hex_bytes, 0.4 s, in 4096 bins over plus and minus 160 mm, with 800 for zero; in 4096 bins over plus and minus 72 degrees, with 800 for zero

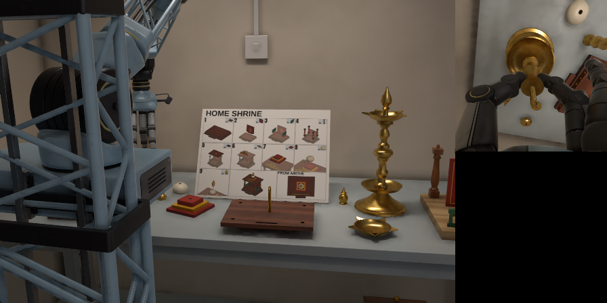R -293 366 1617, 1 100 -3, 11 -3 -99, 15, tips 0 -19 175, 30 95 176, 0 19 178, -30 94 176. Camera 521, -1 25 97, 100 2 0

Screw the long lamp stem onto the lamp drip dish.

7FB7F6820800800800FFC800800800800800800800800800800800800
